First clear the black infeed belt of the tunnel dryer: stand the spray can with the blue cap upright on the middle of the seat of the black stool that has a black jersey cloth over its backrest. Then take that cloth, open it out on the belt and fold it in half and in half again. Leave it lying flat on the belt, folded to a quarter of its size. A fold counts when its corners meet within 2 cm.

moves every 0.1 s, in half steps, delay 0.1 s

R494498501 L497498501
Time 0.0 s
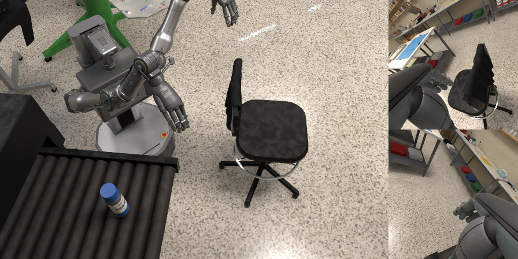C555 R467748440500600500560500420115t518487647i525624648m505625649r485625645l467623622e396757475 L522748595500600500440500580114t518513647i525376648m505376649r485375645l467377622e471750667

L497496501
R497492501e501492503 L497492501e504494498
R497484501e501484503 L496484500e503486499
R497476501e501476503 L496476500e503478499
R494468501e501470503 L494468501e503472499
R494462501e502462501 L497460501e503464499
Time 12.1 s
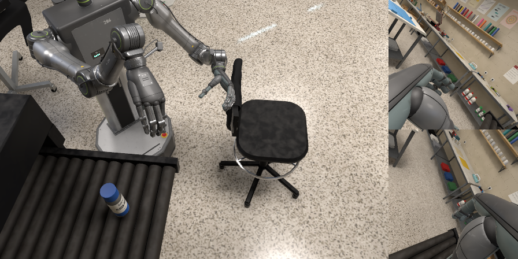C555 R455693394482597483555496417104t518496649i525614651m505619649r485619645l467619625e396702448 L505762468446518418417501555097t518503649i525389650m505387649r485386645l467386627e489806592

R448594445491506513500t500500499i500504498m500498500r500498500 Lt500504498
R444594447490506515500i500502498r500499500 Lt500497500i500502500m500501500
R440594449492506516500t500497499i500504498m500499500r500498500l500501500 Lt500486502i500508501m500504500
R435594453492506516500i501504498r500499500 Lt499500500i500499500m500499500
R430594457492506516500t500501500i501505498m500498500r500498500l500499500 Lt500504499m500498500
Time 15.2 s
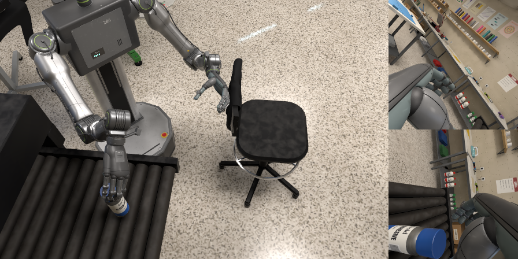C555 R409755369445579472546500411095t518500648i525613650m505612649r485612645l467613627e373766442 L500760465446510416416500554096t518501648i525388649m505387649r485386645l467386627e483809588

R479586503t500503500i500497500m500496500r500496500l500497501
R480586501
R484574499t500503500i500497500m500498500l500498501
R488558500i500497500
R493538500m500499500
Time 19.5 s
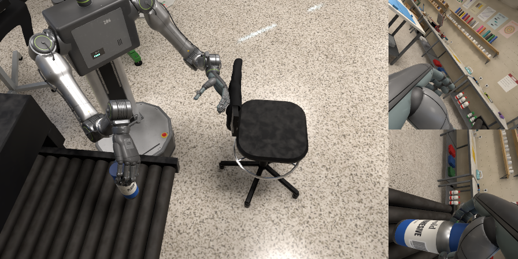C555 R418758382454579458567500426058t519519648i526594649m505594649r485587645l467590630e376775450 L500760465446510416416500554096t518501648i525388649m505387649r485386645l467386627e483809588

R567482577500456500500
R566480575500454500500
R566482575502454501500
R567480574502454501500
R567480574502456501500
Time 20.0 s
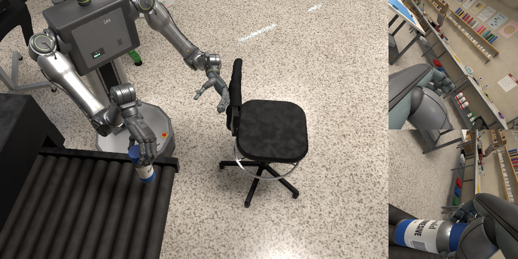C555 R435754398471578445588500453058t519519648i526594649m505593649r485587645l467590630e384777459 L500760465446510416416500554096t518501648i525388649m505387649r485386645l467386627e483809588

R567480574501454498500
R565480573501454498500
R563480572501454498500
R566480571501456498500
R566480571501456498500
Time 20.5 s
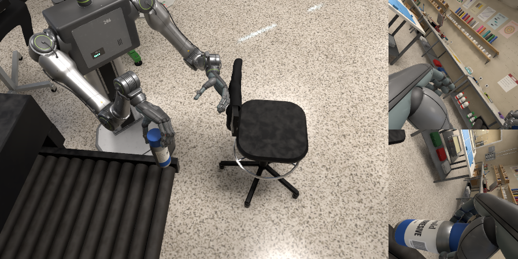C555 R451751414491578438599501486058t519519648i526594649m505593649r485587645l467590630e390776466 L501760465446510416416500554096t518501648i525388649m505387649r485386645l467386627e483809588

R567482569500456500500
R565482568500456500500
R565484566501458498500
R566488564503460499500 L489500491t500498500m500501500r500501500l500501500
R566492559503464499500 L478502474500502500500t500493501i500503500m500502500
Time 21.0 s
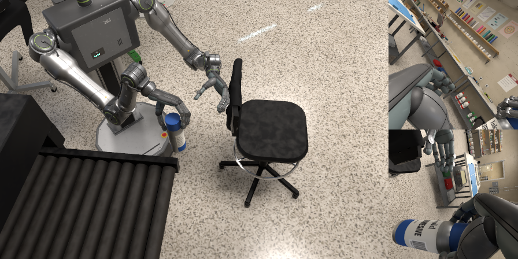C555 R466748427509578438599501516058t519519648i526594649m505593649r485587645l467590630e396773471 L501760465446510416416500554096t518501648i525388649m505387649r485386645l467386627e483809588

R561494553501468498500 L467504459t500499500i500500499m500501500r500502500l500501500
R548496540501476498500 L462506452t500496500i500502500m500502500
R530498527501484498500 L467506459t500502499i500499500m500501500l500503501
R515496514 L479502477i500501500
hold
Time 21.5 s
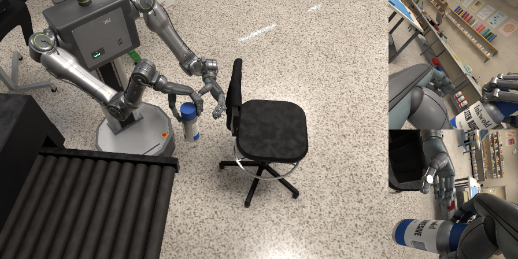C555 R480747439524579443592501540058t519519648i526594649m505593649r485587645l467590630e401769474 L495762458445510417416500555090t518497648i525389649m505390649r485388645l467388627e476812578

L496496500t500501500
Li500499500
hold
hold
hold
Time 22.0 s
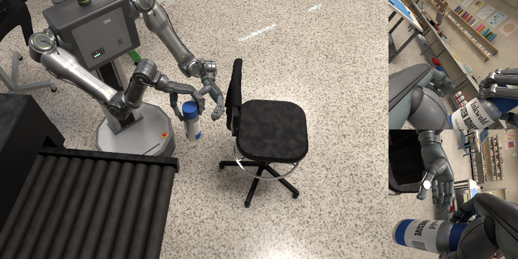C555 R481747440525579443591501541058t519519648i526594649m505593649r485587645l467590630e401769475 L494762457446510417416500555092t518499648i525389649m505390649r485388645l467390628e475812577

R494496501
hold
hold
L489500491t500499500i500501500r500501500l500500501
L482500476t500498500r500502500l500499500
L469502459i500502500m500501500l500501501
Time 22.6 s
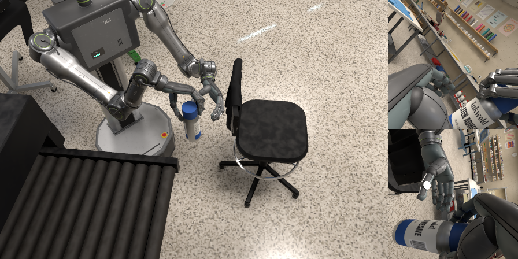C555 R481747440525579443591501541058t519519648i526594649m505593649r485587645l467590630e401769475 L494762456446510417416500555092t518499648i525390649m505390649r485389645l467389628e474812577

R496496500 L462504445501500498500t500498500i500502500m500502500r500502500l499500500
L456508439l499500500
L456506439i500501500l500499500
L463504447m500501500
L471502460l501501500
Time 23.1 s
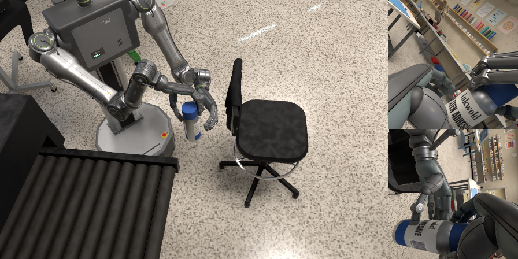C555 R481747439525579443591501541058t519519648i526594649m505593649r485587645l467590630e401769474 L486764443445510417416500555088t518497648i525392649m505391649r485391645l467389628e465813564

L482502476
hold
L494498498
Lt500497500i500503500m500502500r500502500l499500500
Lt500494500i500506500m500505500r500505500l499503500
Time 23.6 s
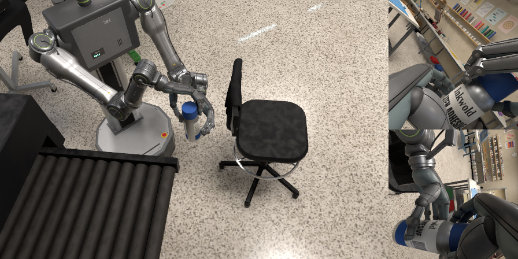C555 R481747440525579443591501541058t519519648i526594649m505593649r485587645l467590630e401769474 L483764439446511417416500555087t518497648i525392649m505392649r485391645l469394630e460812559

Rt501533492m500488496 Lt500494500i500506500m500505500r500505500l499502500
Lt500494500i500506500m500505500r500505500l499500499
Lt500494500i500506500m500505500r500505500l499497498
Lt500495500i500506500m500505500r500505500
Lt500495500i500506500m500505500r500505500l498492498
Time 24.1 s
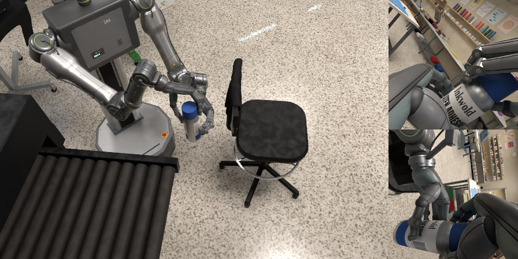C555 R481747440525579443591501541058t519519648i526594649m505593649r485587645l467590630e401769474 L483764439446511417416500555069t518487648i525402649m505400649r486399645l469401632e460812559

Lt500495500i500505500m500505500r500505500l498491498
Lt500501500i500505500m500505500r500505500l499493498
Lt500501500i500499500m500505500r500505500
Lt500494500i500502500m500501500r500506500
Lt501479498i500508499m500502499l500501500
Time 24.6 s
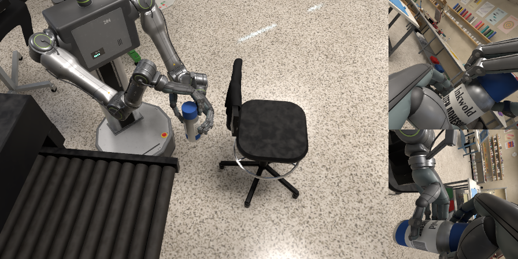C555 R481747440525579443591501541058t519519648i526594649m505593649r485587645l467590630e401769474 L483764439446511417416500555063t518487648i525406649m505407649r486407645l467393630e460812559

Lt502467494i500515498m500506498
Lt502465493i500517498m500508498r500505499l500502501
Lt502465492i499518497m500510498l500502501
hold
Ll499500500
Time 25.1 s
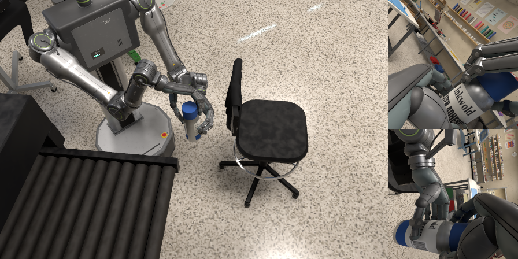C555 R481747439525579443591501541058t518519648i526594649m505594649r485587645l467590630e401769474 L483764439446511417416500555059t518483648i525407649m505406649r485407645l468395630e459813559

Ll500499500
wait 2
R496498502t500517498i499489499m501494499
Rt499500500i500499500m500499500
Rt500499500i500501500m500501500r500501500l500501500
hold
Rt500500499i500501500m500501500r500502500l500502500
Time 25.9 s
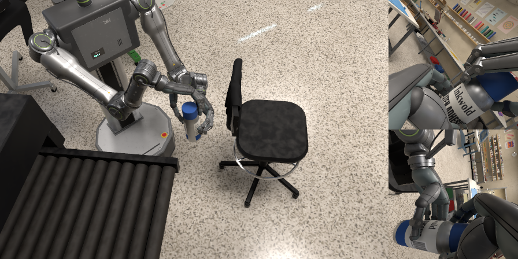C555 R481747440525579443591501541062t518516648i526596650m505595649r485588645l467590630e401769475 L483765439446511417416500555058t518483648i524407649m505406649r485407645l468395630e459813559

Rr500502500l500502500
Rt500496500i500504500m500504500r500506500l500506500
Rt500493501i500505500m500506500r500509500l500509500
Rt500495501i500503500r500509500l500509500
Rt500499500i499500500m500501500
Rt500498500i499502500m500502500r500505500l501502500
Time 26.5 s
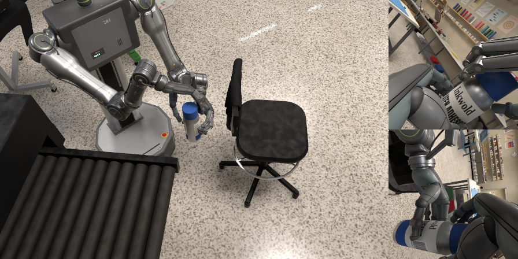C555 R481747440525579443591501541074t518510648i526601650m505602649r485599645l467602630e401769475 L483765439446511417416500555058t518483648i524407649m504406649r485407645l467395630e460813559

Rr500504500l501502500
R494488506t500496500i500503500m500503500r500505500
R490474515i500503500l500505499
R484450528t500497500i500503500m500503500r500503500l500502500
R478430541l500503499
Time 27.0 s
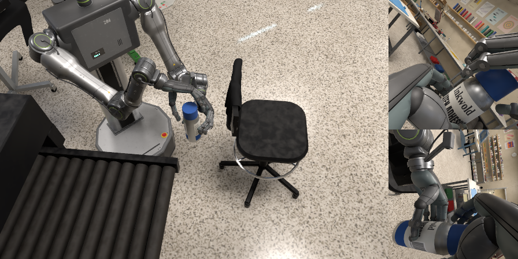C555 R481745441525579443591501541080t518507648i525605650m505604649r485605645l467607630e401768474 L483765439446511417416500555058t518483648i524407649m504406649r485407645l467395630e460813559

R471426548502500497500
R464438548508500491500
R456460546514500483500t500502500i500498500m500498500r500499500l500501500 L506494509
R452480541520500477500t500504500i500499500m500499500 L524492522500498500500
R447498537524500470500t500501500i500501500m500499500 L548490543500496500500
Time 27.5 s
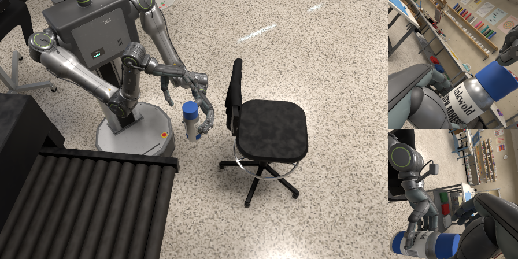C555 R474732451531579447591492541081t518506648i525605650m505605649r485606645l468606630e404764474 L484764440446511417416500555058t518483648i524407649m504406649r485407645l467395630e460812560

R446510536526500467500t500502500i500498500m500497500r500497500l500499500 L572488565500494500500
R446518536529500466500t500503500m500495500r500496500l500497500 L591484580500494500500
R446522536530500465500i500497500m500496500 L599482587500494500500
R450520534528500468500t500503500i500497500m500497500r500497500l500498500 L600482588500494500500
R457516527522500474500i500497500m500499500 L599482587500492500500
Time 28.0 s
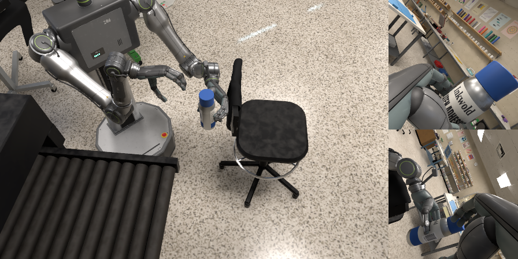C555 R465734459549578461586465538074t518510648i525603650m505601649r485602645l468604630e396778476 L500762453449511415414500552058t518483648i524407649m504406649r485407645l467395630e477810575

R469510518516500482500t500505500i500499500m500498500 L599482587500492500500
R482506510t499500500m500499500 L599484587501492498500
Ri500499500m501500500 L601484587500494500500
Rm500501500 L601486587500494500500
L602486585500492500500
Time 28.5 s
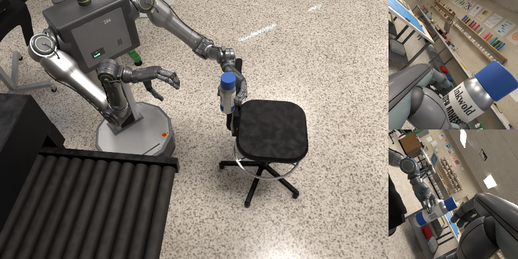C555 R460737463559575470580450533070t518512648i525600650m505599649r485600645l468603630e390787479 L525759474453511412412499547058t518483648i524407649m504406649r485407645l467395630e496800599

R496498500 L602486582498492499500
L603490580498492499500
L604492579500492500500t501466493i500519497
L605496577500490500500
L608498576500490500500
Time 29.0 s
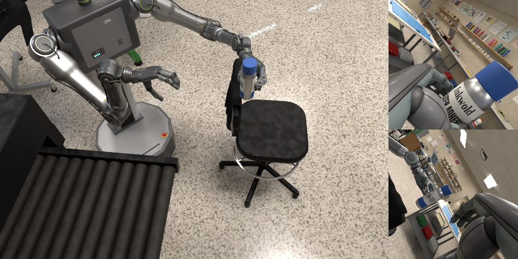C555 R460737463559575470580450533071t518512648i525600650m505600649r485600645l468603630e389787478 L549758491458511410409500542058t517483648i524407649m504406649r485407645l467395630e507785619

L609498575500490500500
L609500575500490500500
L608504572500490500500
L607506571500492500500
L601512565500492500500
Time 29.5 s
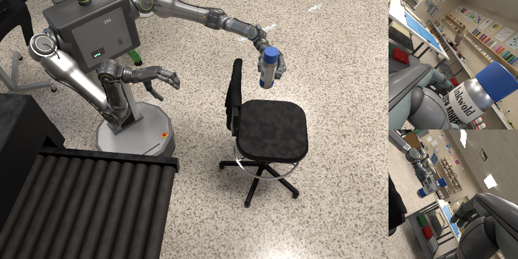C555 R460737463559575470580450533071t518512648i525600650m505600649r485600645l468603630e389787478 L574759508464511407407500536059t517483648i524407649m504406649r485407645l467395630e513774629

L591522558498492499500
L578538548
L562554537500494500500
L545572526
L532586516
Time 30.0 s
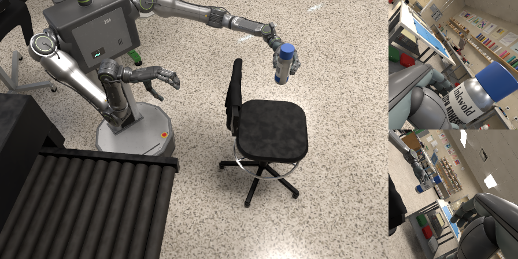C555 R460737463559575470580450533071t518512648i525600650m505600649r485600645l468603630e389787478 L593768519468511406405500532059t517483648i524407649m504406649r485407645l467395630e515770627

L521588509
L514576504
L505550503
hold
L496504502
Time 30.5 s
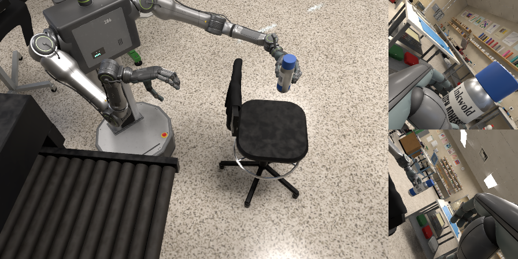C555 R460737463559575470580450533071t518512648i525600650m505600649r485600645l468603630e389787478 L598785520469511406405500532059t517483648i524407649m504406649r485407645l467395630e514776619

hold
hold
hold
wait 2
R496498502 Lt503466493m501509499
hold
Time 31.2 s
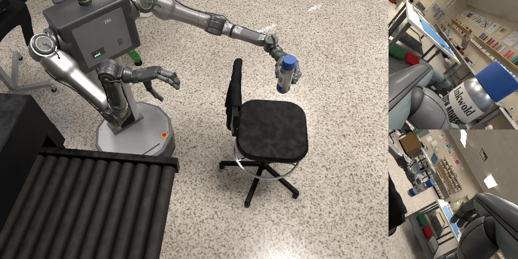C555 R460737463559575470580450533071t518512648i525600650m505600649r485600645l468603630e389787478 L598785520469511406405500531059t517483648i524407649m504406649r485407645l467395630e514776619

hold
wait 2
R497502501 L497498501
R497510501e501514503 L497506501e503510488
R497520501e501524503 L496516500e503522488
R496530500e500534500 L496528500e502534489
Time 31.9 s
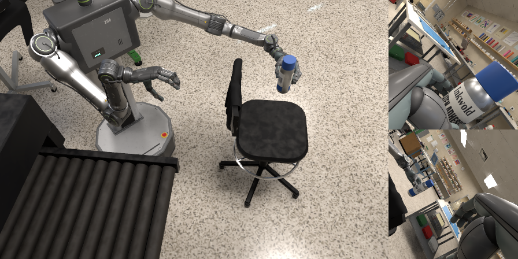C555 R460738463559575470580450533071t518512648i525600650m505600649r485600645l468603630e389788479 L598786520469511406405500531059t517483648i524407649m505406649r485407645l467395630e514776618

R496538500e500542500 L496536500e502540489
R494546501e500550504 L496544502e502546489
R496554502e498558511 L494552501e501552487
R496558502e498560511 L494554501e500552486
R497554501e498556506 L496550500e501552487
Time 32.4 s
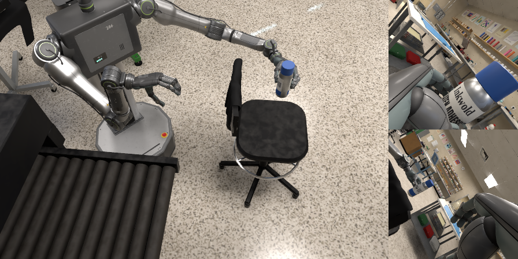C555 R460747463559575470580450533071t518512648i525600650m505600649r485600645l468603630e389797479 L598795520469511406405500531059t517483648i524407649m505406649r485407645l467395630e514785618

R496550500e499552502 L497546501e503550488
R496546500e500550500 L497544501e502550489
R496548500e500552500 L497546501e502550489
R497550501e501552503 L496546500e502552489
R497552501e500554504 L494548501e502552489
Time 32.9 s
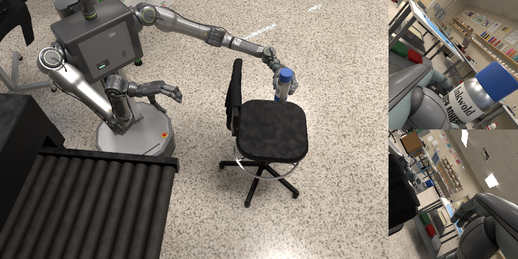C555 R460759463559575470580450533071t518512648i525600650m505600649r485600645l468603630e389809480 L598807520469511406405500531059t517483648i524407649m505406649r485407645l467395630e514797618

R497548501e501552503 L494546501e502550489
R494546501e501550503 L496544502t504466492m500509498e502548489
R494544501e500548500 L497542501e502548489
R494546501e500550500 L497542501e504548491
R497548501e501552503 L496544500e502550489
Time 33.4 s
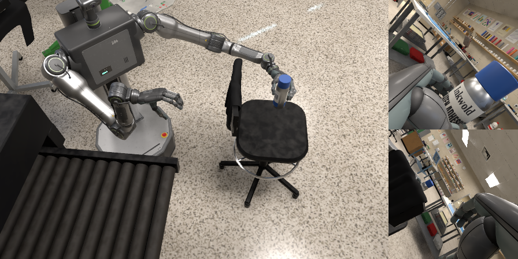C555 R460770463559575470580450533071t518512648i525600650m505600649r485600645l468603630e389820480 L598818520469511406405500531058t518483648i524407649m504406649r485407645l467395630e514808618

R497548501e501552503 L497544501e502550489
R497546501e502550501 L497544501e501550491
R497548501e499552502 L497546501e501550491
R497548501e500552500 L494544501e501550491
R496550500e499552502 L494546501e501550491
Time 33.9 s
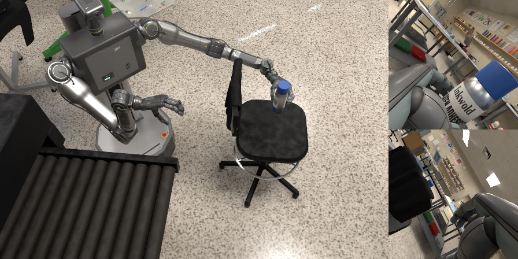C555 R460780463559575470580450533071t518512648i525600650m505600649r485600645l468603630e389831480 L598828520469511406405500531058t518483648i524407649m504406649r485407645l467395630e514819618

R496546500e499550502 L497544501t501466493e501548491
R496544500e500548500 L497540501e504546491
R497544501e502548501 L497540501e503546492
R497546501e502550501 L497542501e503548492
R497548501e501552503 L497546501e501550491
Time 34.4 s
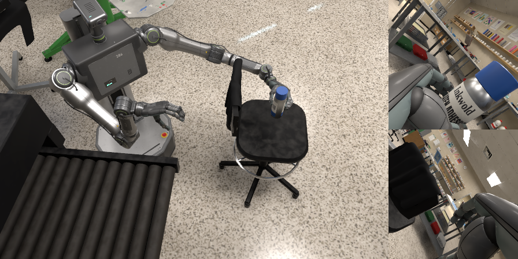C555 R460792463559575470580450533071t518512648i525600650m505600649r485600645l468603630e389842480 L598840520469511406405500531058t518483648i524407649m504406649r485407645l467395630e514830618

R497548501e501552503 L497546501e501550491
R497546501e502550501 L496544500e503550492
R496548502e501552503 L497544501e503550492
R496548502e499552502 L497544501e503552492
R497546501e501550498 L497542501e502550494
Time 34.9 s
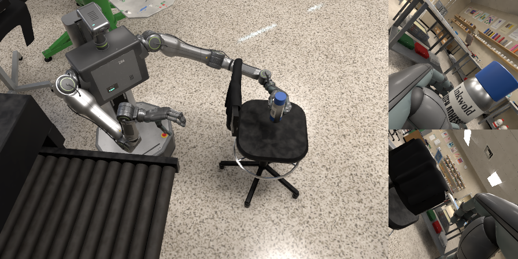C555 R460803463559575470580450533071t518512648i525600650m505600649r485600645l468603630e389853480 L598851520469511406405500531058t518483648i524407649m504406649r485407645l467395630e514841618

R497538501e503544492 L497536501e502548497
R496530500e504536491 L496526502e502540497
R496520500e502526494 L496516502e503528495
hold
hold
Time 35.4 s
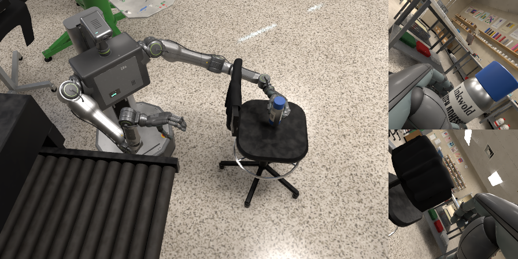C555 R460811463559575470580450533071t518512648i525600650m505600649r485600645l468603630e389862478 L598859520469511406405499531058t518483648i524407649m504406649r485407645l467395630e514850618

hold
L497498501
L496502500
L494504498
L492508497
L491508499
